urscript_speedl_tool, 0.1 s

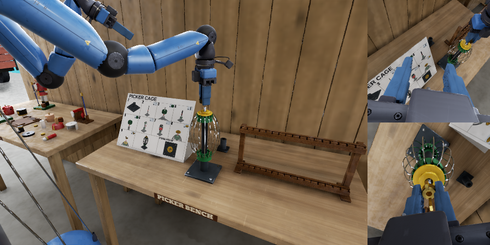R 74 230 737, 0 100 0, -29 0 96, 20. L -219 -6 886, 78 61 14, 18 0 -98, 49. Base. Camera 1309, -1 40 92, 100 3 0

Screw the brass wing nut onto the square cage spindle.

speedl(in_tool([0.000, 0.000, 0.000, 0.01, -0.02, -0.05]), a=5) # right
rq_move(255) # right
speedl(in_tool([0.000, 0.000, 0.000, 0.00, 0.00, 0.00]), a=5) # left
rq_move(123) # left
set_base([0.000, 0.000, 0.00])
